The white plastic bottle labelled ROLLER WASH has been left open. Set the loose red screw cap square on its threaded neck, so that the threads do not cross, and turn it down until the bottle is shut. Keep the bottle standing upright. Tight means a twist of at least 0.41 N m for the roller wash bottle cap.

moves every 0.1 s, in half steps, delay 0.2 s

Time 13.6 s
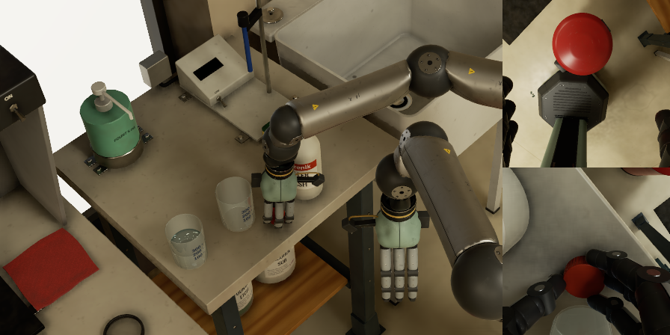C548 R477864537487599502507503400033t500472644i523509647m500523646r477507646e559771543 L535822472499600500504500600126t500576645i523426647m500426647r477426647e557740403

R505428495501500502500
R507438496
R507456496
R505478497t500527490i500484492m500485495r500487494
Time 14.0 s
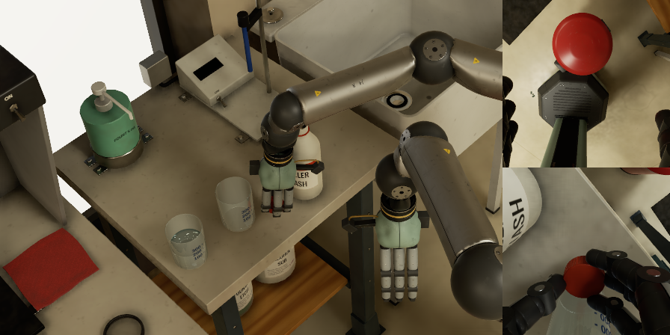C548 R477851537486599503507504400033t500472644i523509647m500523646r477507646e561762545 L535822472499600500504500600126t500576645i523426647m500426647r477426647e557740403

R503492497
hold
hold
R503478497 L495504513513482505500e498500485
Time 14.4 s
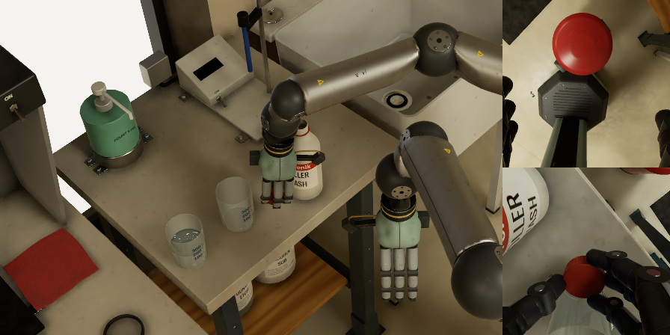C548 R478847536486599503507504400033t500472644i523509647m500523646r477507646e561761544 L535822472499600500504500600126t500576645i523426647m500426647r477426647e557740403

R505456497501502502500 L484512531526464513500e498498468
R507440498 L477518544536450513500e489514460
R509430498 L474520555545442511500e478542455
R510428500500500502500 L472520561550438506500e473562460
